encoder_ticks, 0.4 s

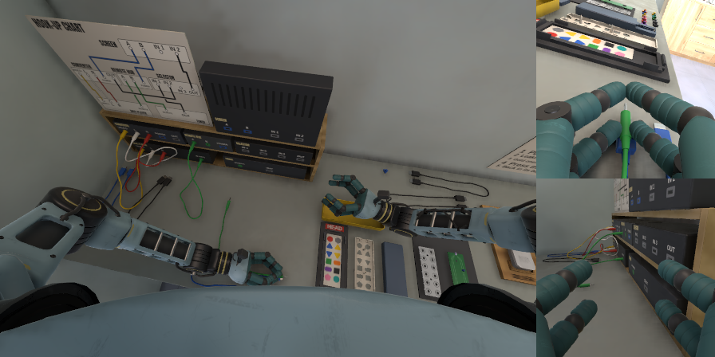R joints 52 55 -121 76 44 72 102, 407 -186 944, 41 91 9, 91 -41 0, 50, tips 19 -33 131, 19 33 131, -19 33 131, -19 -33 131. L joints 49 30 -133 86 -142 -38 -79, 195 -22 836, -14 -96 -25, -97 8 24, 0, tips 19 7 131, 19 -7 130, -19 -11 132, -19 11 132. Torso joints 836. Base. Head 0 60. Camera 119 -1 1518, 49 0 -87, 0 -100 0
2638,2668,672,2909,2548,2864,3207,50,19,-33,131,19,33,131,-19,33,131,-19,-33,131,2606,2390,533,3026,433,1611,1148,0,19,7,131,19,-7,130,-19,-11,132,-19,11,132,836,0,0,2048,2049,2734

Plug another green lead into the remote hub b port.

2638,2668,672,2908,2548,2864,3208,50,19,-33,132,19,33,131,-19,34,131,-19,-33,131,2603,2385,533,3015,432,1607,1150,0,19,5,129,19,-5,129,-19,-4,129,-19,4,129,835,0,0,2048,2048,2734
